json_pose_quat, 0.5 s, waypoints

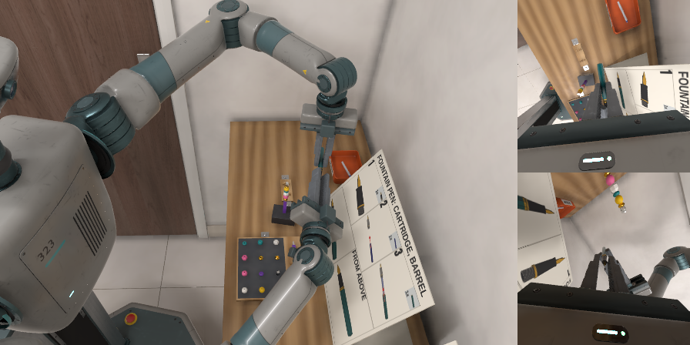R 542 390 226, -3 100 0, -78 -3 63, 19. L 538 441 231, 0 0 -100, 100 3 0, 11. Base. Camera 513 -307 978, -13 66 -74, 98 20 1
{"right": {"position": [0.542, 0.390, 0.226], "rotation": [0.295, -0.316, 0.633, 0.642], "gripper": 0.019}, "left": {"position": [0.538, 0.441, 0.231], "rotation": [0.001, 0.697, 0.717, 0.000], "gripper": 0.011}, "base": [0.000, 0.000, 0.000]}

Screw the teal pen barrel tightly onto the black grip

{"right": {"rotation": [0.620, -0.627, 0.320, 0.346]}, "left": {"position": [0.537, 0.442, 0.231], "rotation": [0.001, 0.697, 0.717, 0.001], "gripper": 0.000}}
